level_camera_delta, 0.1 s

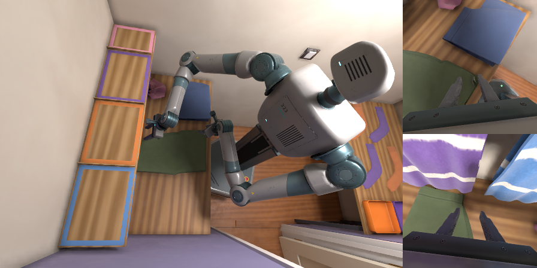R -134 1112 401, -50 86 1, 1 0 100, 60. L 214 1111 448, -24 93 29, 77 0 64, 48. Base. Camera 1202, 16 92 35, 98 -17 0

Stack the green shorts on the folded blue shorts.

R514490501500500497500 L479491474500503500500 B500500500
